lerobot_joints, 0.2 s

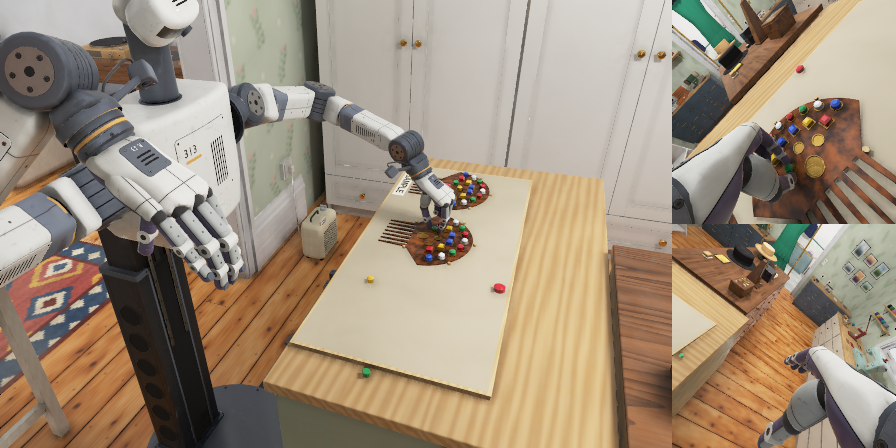R joints 121 83 -70 114 -85 103 -149, 400 -400 442, 0 0 -100, 100 0 0, 96, tips 15 -12 123, 21 106 124, 4 106 125, -13 107 122, -28 104 102. L joints 19 76 -34 105 67 -43 11, 510 407 33, 0 0 -100, -97 26 0, 6, tips 15 -32 124, 16 -61 126, 6 -45 63, -10 -42 56, -22 -42 51. Torso joints 723. Base. Camera 738 -768 759, -34 78 -52, 92 38 -4
{"right_j1.pos": 120.7, "right_j2.pos": 82.7, "right_j3.pos": -69.7, "right_j4.pos": 113.5, "right_j5.pos": -85.1, "right_j6.pos": 103.2, "right_j7.pos": -148.6, "right_grip.pos": 100, "right_thumb_x.pos": 15.0, "right_thumb_y.pos": -12.0, "right_thumb_z.pos": 123.1, "right_index_x.pos": 21.1, "right_index_y.pos": 105.6, "right_index_z.pos": 124.2, "right_middle_x.pos": 3.9, "right_middle_y.pos": 106.3, "right_middle_z.pos": 125.3, "right_ring_x.pos": -12.5, "right_ring_y.pos": 106.7, "right_ring_z.pos": 121.6, "right_little_x.pos": -28.1, "right_little_y.pos": 104.4, "right_little_z.pos": 102.2, "left_j1.pos": 19.3, "left_j2.pos": 76.0, "left_j3.pos": -34.3, "left_j4.pos": 104.6, "left_j5.pos": 67.1, "left_j6.pos": -43.2, "left_j7.pos": 10.6, "left_grip.pos": 6, "left_thumb_x.pos": 15.4, "left_thumb_y.pos": -31.9, "left_thumb_z.pos": 124.1, "left_index_x.pos": 16.2, "left_index_y.pos": -60.5, "left_index_z.pos": 125.9, "left_middle_x.pos": 6.2, "left_middle_y.pos": -45.3, "left_middle_z.pos": 63.1, "left_ring_x.pos": -9.8, "left_ring_y.pos": -42.2, "left_ring_z.pos": 56.1, "left_little_x.pos": -21.9, "left_little_y.pos": -41.6, "left_little_z.pos": 51.0, "t1.pos": 723.2, "forward.pos": 0.0, "left.pos": 0.0, "turn_left.pos": 0.0}

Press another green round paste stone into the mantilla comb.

{"right_j1.pos": 120.7, "right_j2.pos": 82.7, "right_j3.pos": -69.7, "right_j4.pos": 113.5, "right_j5.pos": -85.0, "right_j6.pos": 103.2, "right_j7.pos": -148.7, "right_grip.pos": 100, "right_thumb_x.pos": 14.9, "right_thumb_y.pos": -12.0, "right_thumb_z.pos": 123.1, "right_index_x.pos": 21.1, "right_index_y.pos": 105.6, "right_index_z.pos": 124.3, "right_middle_x.pos": 3.9, "right_middle_y.pos": 106.3, "right_middle_z.pos": 125.3, "right_ring_x.pos": -12.6, "right_ring_y.pos": 106.7, "right_ring_z.pos": 121.6, "right_little_x.pos": -28.1, "right_little_y.pos": 104.4, "right_little_z.pos": 102.2, "left_j1.pos": 20.2, "left_j2.pos": 77.3, "left_j3.pos": -33.6, "left_j4.pos": 107.1, "left_j5.pos": 68.3, "left_j6.pos": -44.9, "left_j7.pos": 11.0, "left_grip.pos": 10, "left_thumb_x.pos": 15.5, "left_thumb_y.pos": -29.6, "left_thumb_z.pos": 123.9, "left_index_x.pos": 16.0, "left_index_y.pos": -62.4, "left_index_z.pos": 125.5, "left_middle_x.pos": 6.2, "left_middle_y.pos": -45.3, "left_middle_z.pos": 63.1, "left_ring_x.pos": -9.9, "left_ring_y.pos": -41.9, "left_ring_z.pos": 56.4, "left_little_x.pos": -21.6, "left_little_y.pos": -41.7, "left_little_z.pos": 51.1, "t1.pos": 723.3, "forward.pos": 0.0, "left.pos": -0.1, "turn_left.pos": 0.0}
